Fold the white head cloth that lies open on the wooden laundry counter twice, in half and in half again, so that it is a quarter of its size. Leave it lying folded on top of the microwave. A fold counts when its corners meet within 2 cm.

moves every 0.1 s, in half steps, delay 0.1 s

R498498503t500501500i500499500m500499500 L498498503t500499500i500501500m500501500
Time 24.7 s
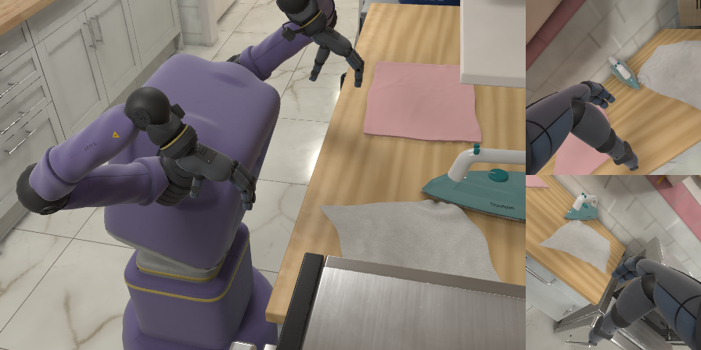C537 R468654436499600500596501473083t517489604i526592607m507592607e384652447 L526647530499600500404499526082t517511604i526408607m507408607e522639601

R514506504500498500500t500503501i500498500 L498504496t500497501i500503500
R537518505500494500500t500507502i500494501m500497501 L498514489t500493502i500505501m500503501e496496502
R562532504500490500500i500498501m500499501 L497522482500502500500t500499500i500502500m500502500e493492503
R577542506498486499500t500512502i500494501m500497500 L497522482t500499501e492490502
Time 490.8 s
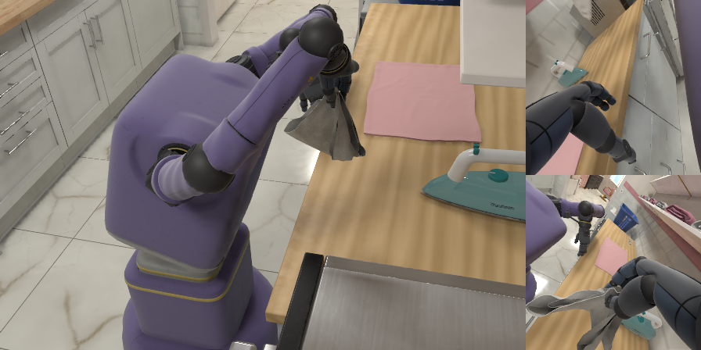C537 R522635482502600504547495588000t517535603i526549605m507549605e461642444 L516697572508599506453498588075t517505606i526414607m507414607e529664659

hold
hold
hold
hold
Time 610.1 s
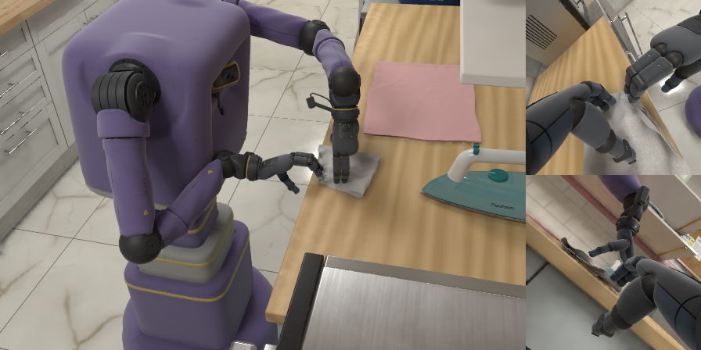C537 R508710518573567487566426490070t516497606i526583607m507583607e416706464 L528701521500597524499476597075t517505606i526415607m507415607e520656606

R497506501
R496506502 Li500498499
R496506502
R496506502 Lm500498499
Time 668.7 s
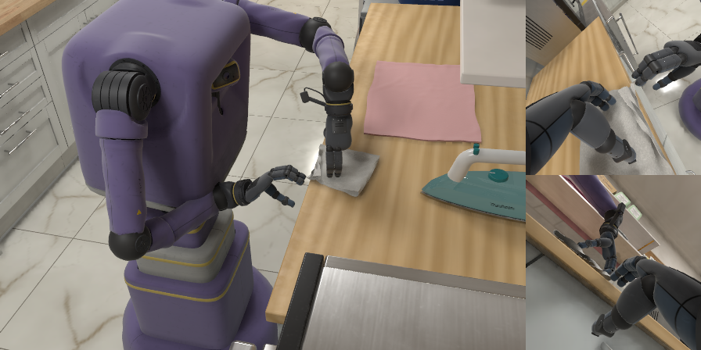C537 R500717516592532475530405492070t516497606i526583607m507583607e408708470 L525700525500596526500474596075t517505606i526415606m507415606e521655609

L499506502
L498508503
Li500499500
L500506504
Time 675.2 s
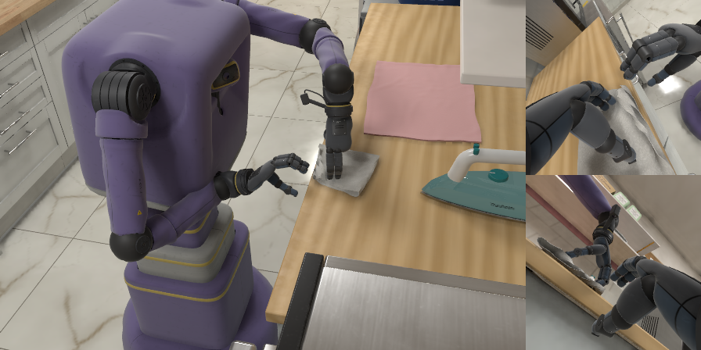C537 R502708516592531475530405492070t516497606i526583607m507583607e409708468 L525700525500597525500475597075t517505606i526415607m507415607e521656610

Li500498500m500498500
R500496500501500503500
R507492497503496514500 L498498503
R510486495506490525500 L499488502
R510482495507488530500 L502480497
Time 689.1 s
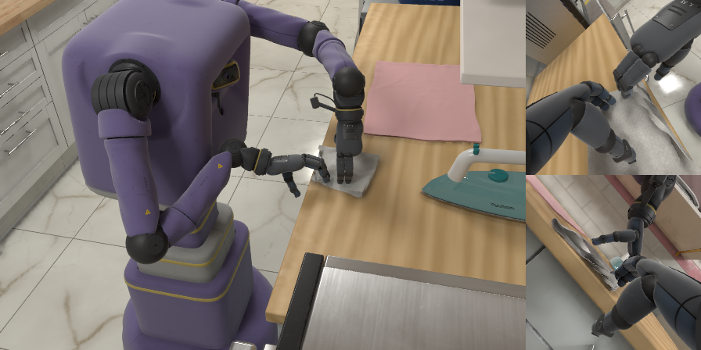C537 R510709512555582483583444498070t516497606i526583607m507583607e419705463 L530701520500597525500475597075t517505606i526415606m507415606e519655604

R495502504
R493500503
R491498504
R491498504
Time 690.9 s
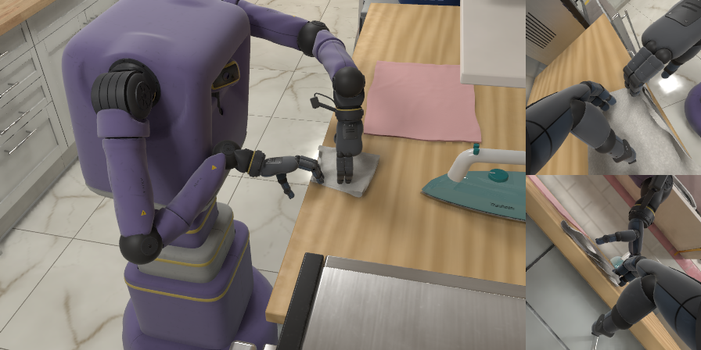C537 R506710513555581483582443497072t516497606i526584607m507584607e416705464 L530700520500597525500475597075t517505606i526415607m507415607e519655604

R499484502e512498496
R502476501i500496500e518496495
R503472499i500499500
R503470499
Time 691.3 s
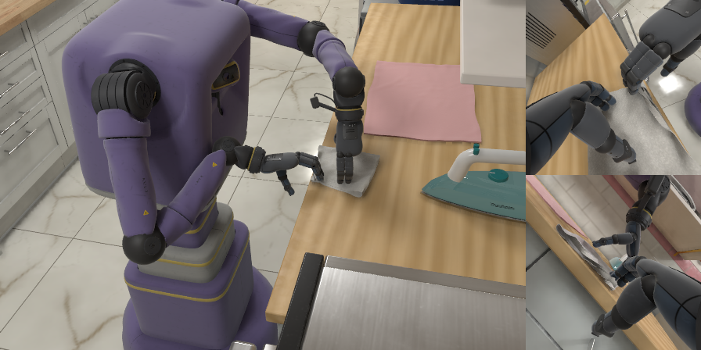C537 R507707513555582483583444497070t516497606i526582607m507582607e418705463 L530700520500597525500475597075t517505606i526414607m507414607e519655604

R504470500i500501500
R502480501
hold
R499498502
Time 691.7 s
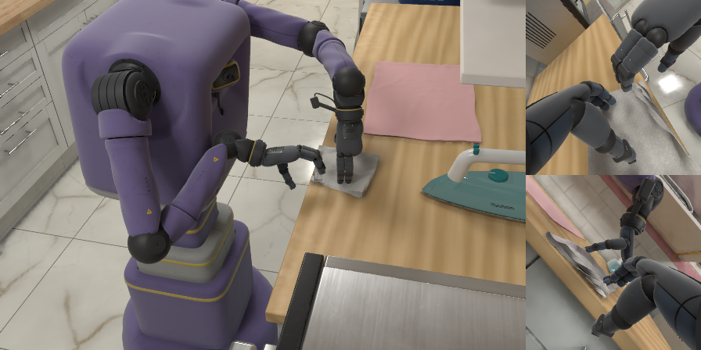C537 R508703513555582483583444498070t516497606i526583607m507583607e421705463 L530701521500597525500475597075t517505606i526414607m507414607e519655604

hold
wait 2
R496500502504490490500t501502500i500498500m500499500
R493502503509480482500t501506501i500495500m500498500
R491502504511474479500t500502500i500498500m500499500 L498504503
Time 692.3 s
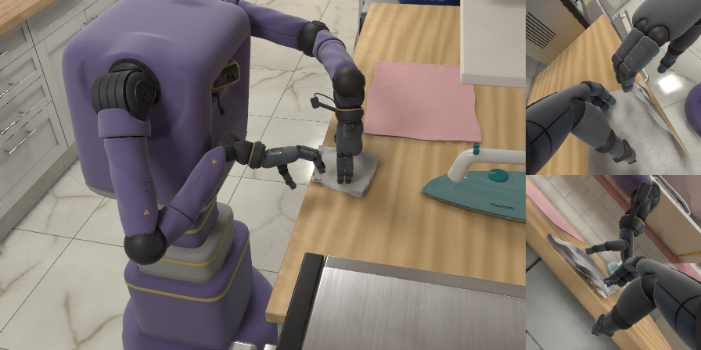C537 R507703513559579488580440500069t517498606i526582607m507582607e419704462 L530701521500597525500475597075t517505606i526414607m507414607e519655604

R491502504511474479500t500506501i500495500m500498500
R492504502510474478500t500499500i500499500 L497504505
R492504502510474478500t500504500i500495500m500498500 L494504506i500500499
R492504502511474476500t500500499i500497500m500497500e463484484 L488504507
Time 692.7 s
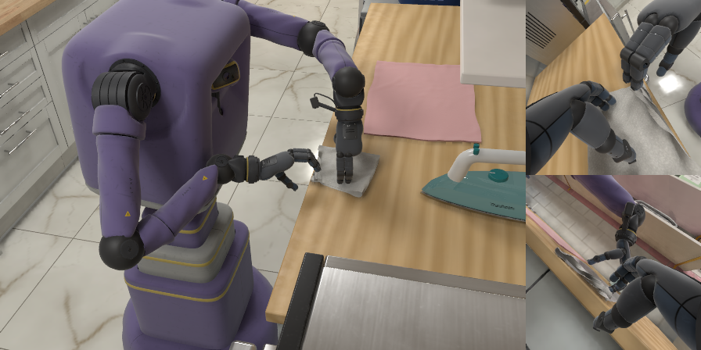C537 R506704514573567509567426511062t517502606i526579607m507579607e407697452 L530701521500597525500475597075t517505606i526414606m507414606e519655604

R492506502510474478500i500495500m500495500 L483504508
R493504503507478481500t500501499 L486502508
R493502503505484484500t500501500i500499500m500499500 L487502509i500500501
R495500504505486484500t500507500i500495499m500498499e467522536 L488502507
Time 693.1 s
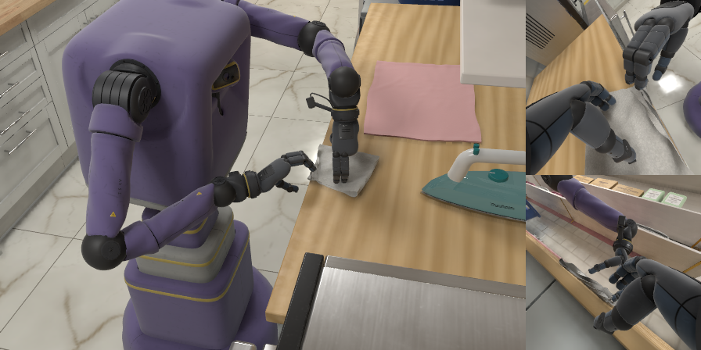C537 R505705515579556524554417515056t517504606i526575607m507575607e401696453 L528701521500597525500475597075t517505606i526415606m507415606e520656605

R496504502503488488500t500502500i500499500m500499500 L488502507
R496508500501490491500t500506500i500495500m500498500 L487504506
R496504502502490489500t500501500i500499500e518486476 L486504508502500501500e502496504
R497500505504488490500 L486504508
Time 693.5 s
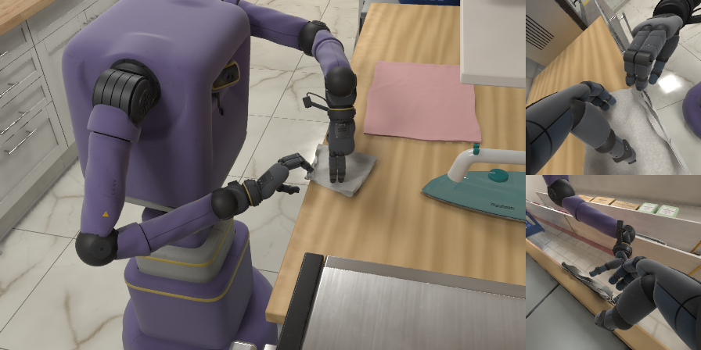C537 R504706515581549532546413518049t517508606i526573607m507573607e395700458 L526700522500597525500475597075t517505606i526415607m507415607e520656606

R496498502503492492500t500499500 L486504508
L483504508
L483504508
L486504508
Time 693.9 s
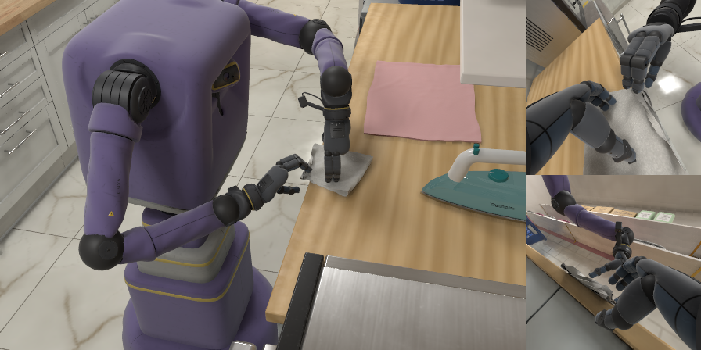C537 R504707515581545537541411519049t517508606i526573606m507573606e400695451 L523701523500597525500475597075t517505606i526415607m507415607e520655607

L488504507i500500499
L491504506
hold
L494502506
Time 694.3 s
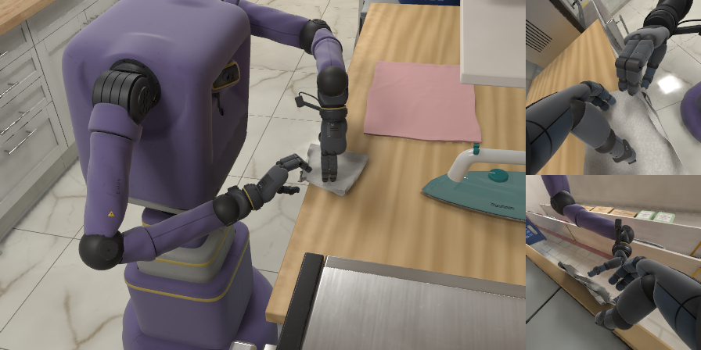C537 R504707515581545537541411519049t517508606i526573606m507573606e400695451 L521701523500597525500475597075t517505606i526415606m507415606e520656608

hold
hold
Li500500501
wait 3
R502500504500498500500t500498500i500502500m500502500 L502486508
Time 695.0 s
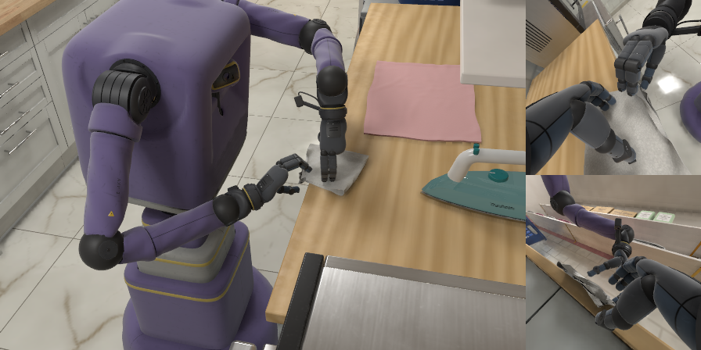C537 R504707515581545537541411519049t517508606i526573606m507573606e400695451 L521701523500597525500475597075t517505606i526414607m507414607e520656608

R504502505t500497500i500503500m500503500 L506468516
R506502506 L513454525
R507500507 L517448537
R512498508 L522446552500498500500
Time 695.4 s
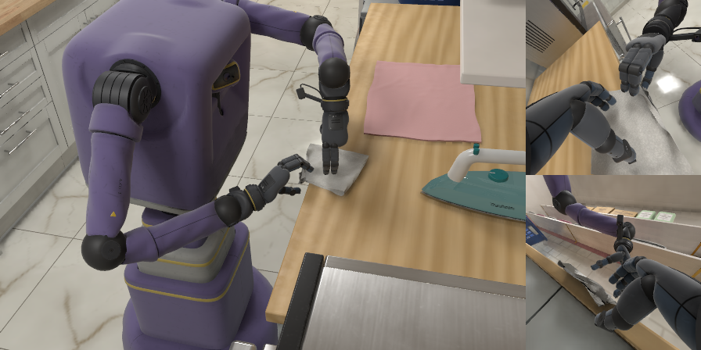C537 R505707516581545537541411519054t517506606i526575606m507575606e402696451 L523695526500597526500474597075t517505606i526414607m507414607e522653610

R515498510 L526448564
R517496511 L525452580497494501500
R517496511t500501500i500499500 L521460594496490500500
R513494509t500505500i500496500m500498500 L516468605494488498500e496490607
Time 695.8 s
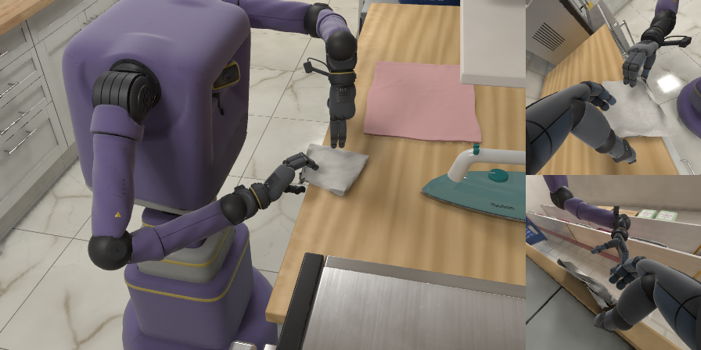C537 R508708517581545537541411519055t517505606i526575606m507575606e404698454 L528684539500597525498475597075t517505606i526414607m507414607e524649623

R509492508i500495500m500495500 L514472608493486500500e486492615
R502490504i500495500m500495500 L513474610493484500500e477494611
R497490501t500501500i500499500m500499500 L511476609493484500500
R496486500t500507500i500496500m500499500 L511474609491486499500
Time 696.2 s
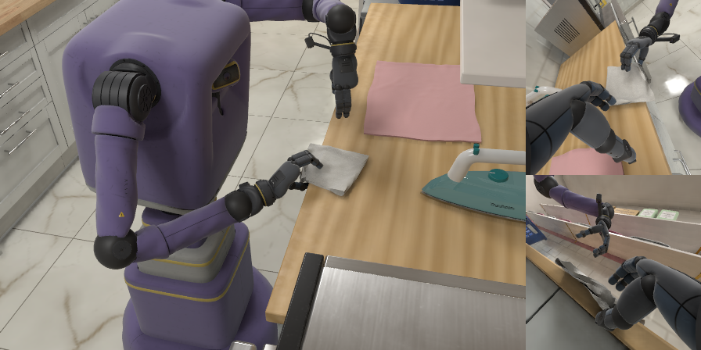C537 R510707519581546537541411519048t517507606i526571607m507571607e405699456 L532678565498598519486481597075t517505606i526414607m507414607e519647653

R494484498t500512499i500494499m500498500 L511474609491486499500
R494490498t500515498i500491498m500496499 L512476607494486498500
R496494500t500515498i500489498m500494499 L511478597496486500500
Rt500513498i500489498m500494499 L508482574496488500500
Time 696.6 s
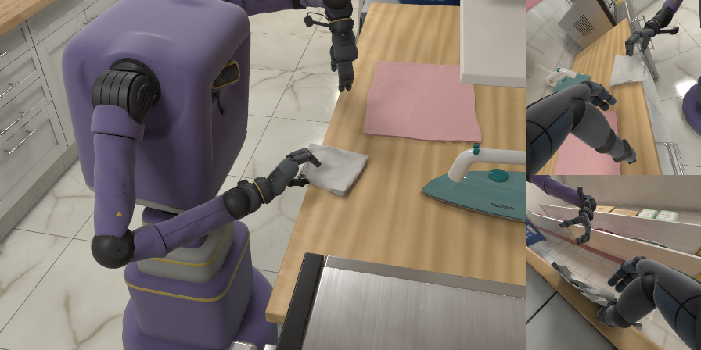C537 R509704519581545537541411519033t518517605i526566606m507566606e404699456 L535673589497599512475487596075t517505606i526414607m507414607e507645674

Rt500511498i500490499m500495500 L504488550497492501500
Rt499510498i500492499m500496500 L503492525
R501496498t499510498i500492499m500497500 L500496507500500500500
Rt497494502i500503502m500503502
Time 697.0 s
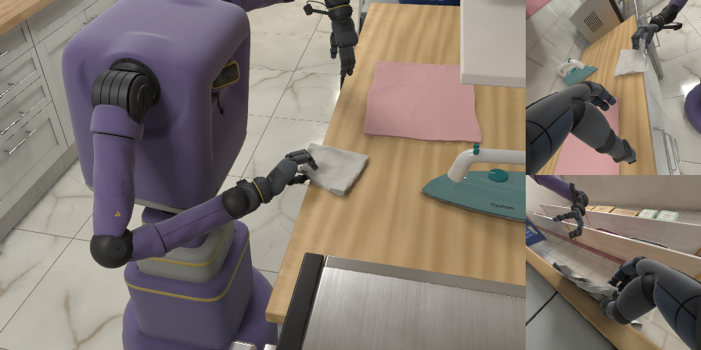C537 R509704519581546537541411519016t519525604i526557605m507557605e404699456 L536671598497599510471489595075t517505606i526414607m507414607e503644680

Rt496492502
Rt496490501
Rt495492500
hold
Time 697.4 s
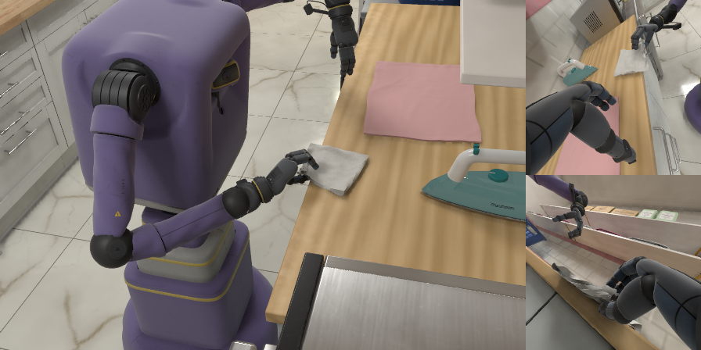C537 R509704518581545537541411519026t518519606i526561607m507561607e404699456 L536671598497599510471489595075t517505606i526414607m507414607e503644680

Rt496497500 L497496501
Rt496499501
R498498499t498500500i500499499m500499499
R495498497t500506499i500496499m500498499
R490496496501502498500t501512498i500493498m500496499
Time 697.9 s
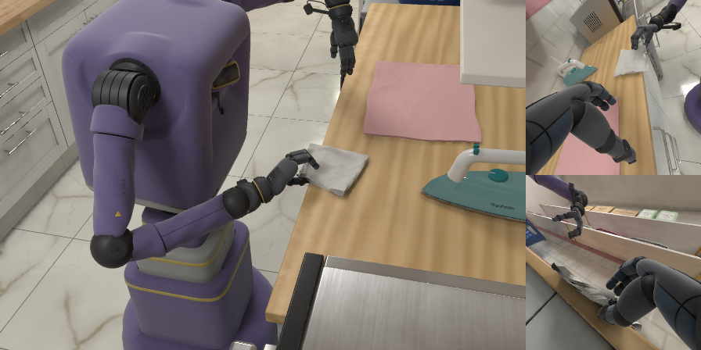C537 R509704518581545537541411519029t517516606i526560606m507560606e404699456 L536671598497599510471489595075t517505606i526414607m507414607e503644680

R489496498t501516497i500491498m500495499
Rt501514497i500491497m500495499 L497498501
R496500500t501510497i500492497m500496499
Rt499495501i500502501m500502501
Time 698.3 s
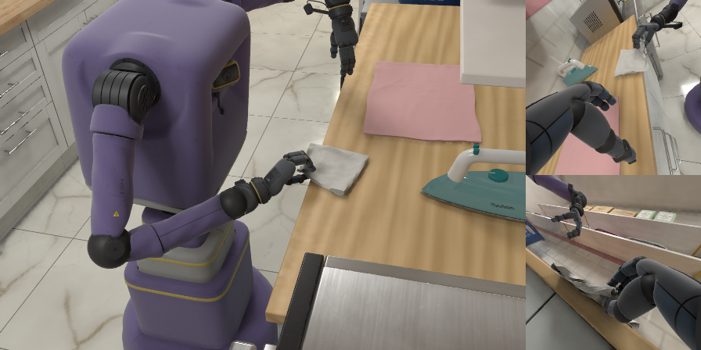C537 R508704518581545537541411518006t518531603i526553605m507553605e403699455 L536671598497599510471489595075t517505606i526414607m507414607e503644680

Rt499497501i500499500m500502501
Rt500500501i500498500m500501501
Rt500502500i500497500
Rt500501500i500498500m500500501
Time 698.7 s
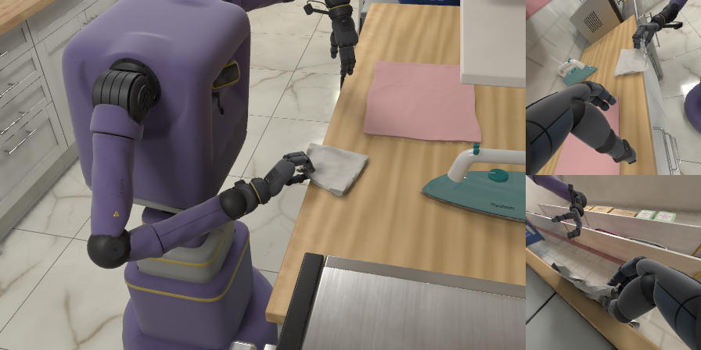C537 R508704518581545537541411518008t517529604i526553605m507553605e403699455 L536671598497599510471489595075t517505606i526414607m507414607e503644680

Rt500498501
Rt500499501
Rt500503499i500496499m500499500
R497498501t501509497i500493497m500497499
R496500500t501510497i500492497m500496499
hold
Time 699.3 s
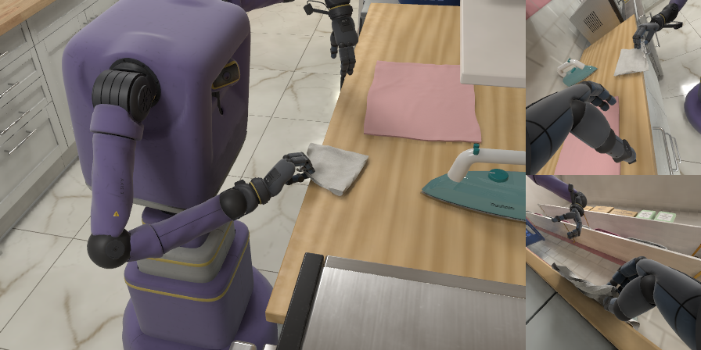C537 R508704518582545537541411518000t518534603i526549605m507549605e403698455 L536671598497599510471489595075t517505606i526414607m507414607e503644680

Rt500507498i500494498
Rm500498500
Rt500507498i500493498
Rt501508497
Ri500493497m500497499
Rt501509497i500492497
hold
R497496501e509494489
Rm500497499e519486477
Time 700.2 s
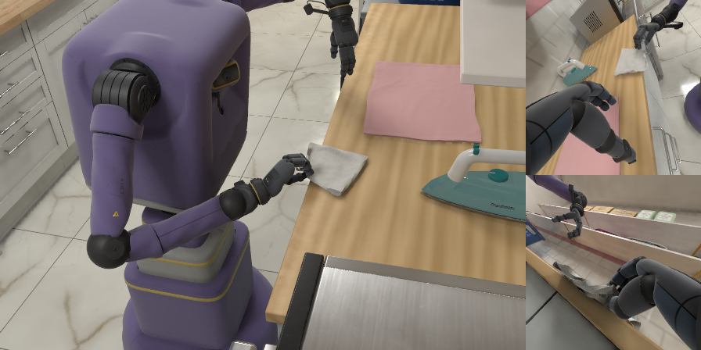C537 R508704518581545537541411518000t517534604i526548605m507548605e403698455 L536671598497599510471489595075t517505606i526414607m507414607e503644680

R500496500e525480471 Le500494500
Re527476472
Rt501510497m500496499e529474473
Re531476474
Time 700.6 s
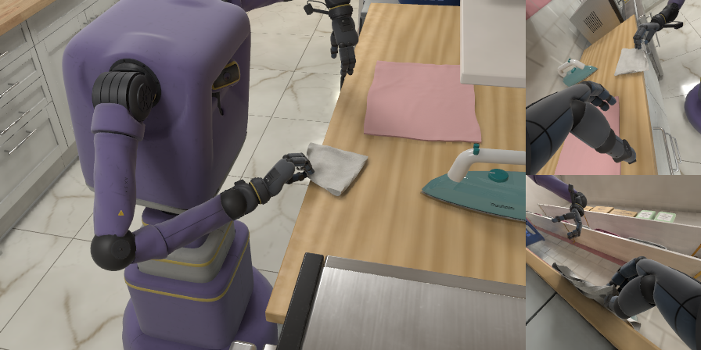C537 R508704518582545537541411518000t517534604i526548606m507548606e409693448 L536671598497599510471489595075t517505606i526414607m507414607e503643680

Ri500492496e529476476
R499498502i500491496e530476479
R503490502497500505500t501511496m500495498e525480483
R510476504494500513500e519486489
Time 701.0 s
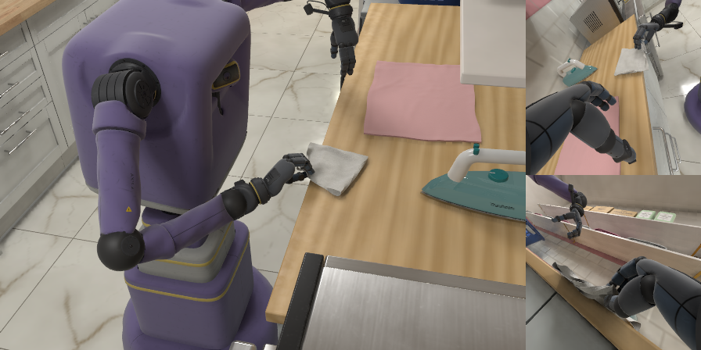C537 R508704518581545536541411519000t517534604i526548606m507548606e415688443 L536671598497599510471489595075t517505606i526414607m507414607e503644680

R515464507494500517500e527482487
R517458511493500519500e543470480
R517458511492500521500e557456477
R518458509490502522500e566448478
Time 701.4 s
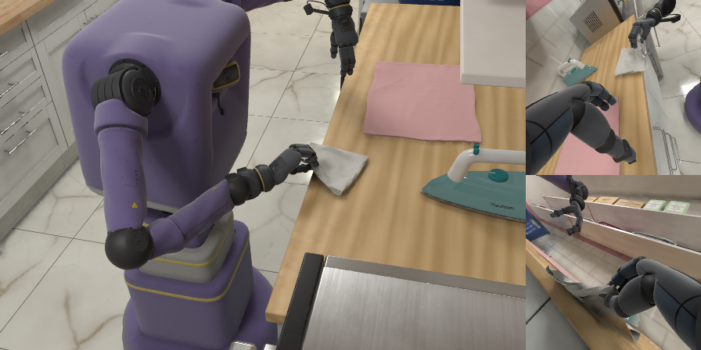C537 R512697519575557534552418523000t517534604i526548606m507548606e423681439 L536671598497599510471489595075t517505606i526414607m507414607e503644680

R520456510489504524500e570444483
R521452511489504529500
R523446512490504531500
R523442512488506533500
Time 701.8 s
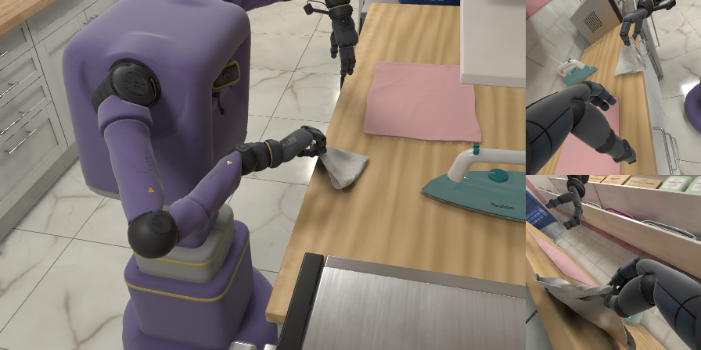C537 R517688521563573526568431527000t517534604i526548606m507548606e439669437 L536671598497599510471489595075t517505606i526414607m507414607e503643680

R523442512487508535500
R522440510487510535500
R521438504490512534500
R520436498491516532500i500491496
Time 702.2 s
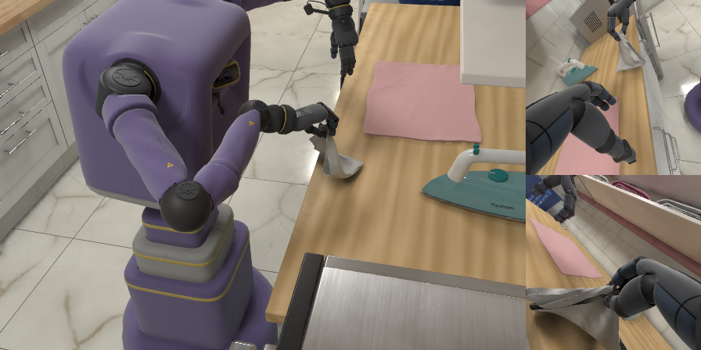C537 R521678522547587516582450528000t517534604i526548606m507548606e452657439 L536671598497599510471489595075t517505606i526414607m507414607e503643680

R517434487493520529500e546428520
R513432475496524526500e531430515
R508430465498526522500
R507430459499528521500
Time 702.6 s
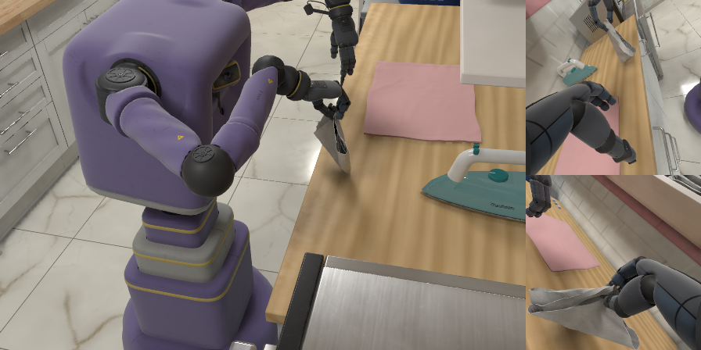C537 R526662518527596505595473514000t517534605i526548606m507548606e463639443 L536671598497599510471489595075t517505606i526414607m507414607e503643680

R506430457499530521500
R505436458498528518500e509448513
R503448466499522513500e500448507
R502462475499516509500
